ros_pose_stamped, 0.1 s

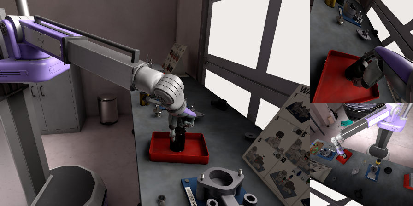R 702 -348 66, 0 0 -100, 56 83 0, 52, tips 15 12 123, 24 79 123, 6 79 124, -8 29 65, -17 31 57. Camera 596 -965 431, 3 93 -37, 100 -3 0
pose: {position: {x: 0.7015, y: -0.3482, z: 0.0657}, orientation: {x: -0.290, y: -0.957, z: 0.002, w: 0.002}}
gripper: {position: 0.0522}
thumb: {thumb_x: 0.0152, thumb_y: 0.0119, thumb_z: 0.1226}
index: {index_x: 0.0244, index_y: 0.0787, index_z: 0.1232}
middle: {middle_x: 0.0064, middle_y: 0.0793, middle_z: 0.1237}
ring: {ring_x: -0.0077, ring_y: 0.0286, ring_z: 0.0651}
little: {little_x: -0.0171, little_y: 0.0310, little_z: 0.0568}

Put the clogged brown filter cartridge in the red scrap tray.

pose: {position: {x: 0.7017, y: -0.3485, z: 0.0658}, orientation: {x: -0.273, y: -0.962, z: 0.002, w: 0.002}}
gripper: {position: 0.0526}
thumb: {thumb_x: 0.0149, thumb_y: 0.0124, thumb_z: 0.1223}
index: {index_x: 0.0244, index_y: 0.0797, index_z: 0.1232}
middle: {middle_x: 0.0064, middle_y: 0.0803, middle_z: 0.1237}
ring: {ring_x: -0.0082, ring_y: 0.0286, ring_z: 0.0645}
little: {little_x: -0.0169, little_y: 0.0311, little_z: 0.0576}
